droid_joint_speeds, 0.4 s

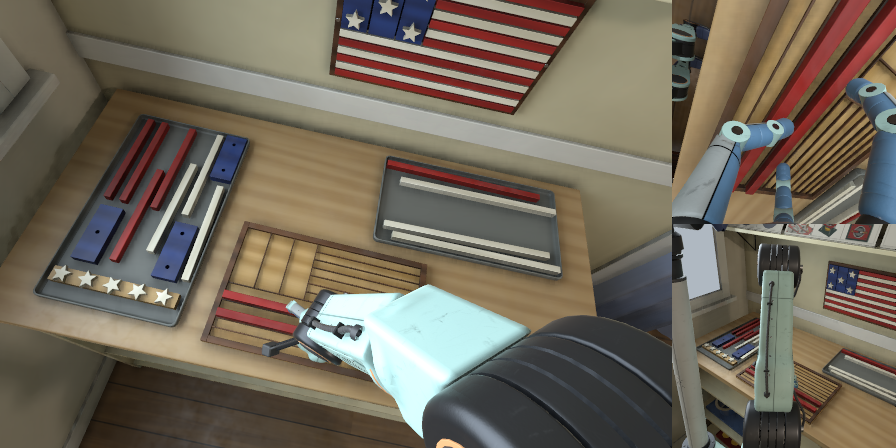R joints -35 31 126 -33 14 70, 353 229 895, 16 1 -99, 99 -6 16, 82, tips 0 2 140, 63 36 147, -63 35 147. Torso joints 320. Base. Camera 194 257 1647, 47 -3 -88, 13 -99 10

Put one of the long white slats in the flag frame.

[0.36, 0.03, -0.19, 0.38, 0.05, -0.74, 0.42, 0.000, 0.000, 0.000, 0.000, 0.000, 0.000, 0.000, 0.000, 0.000, 0.000, 0.000, 0.000, 0.000]
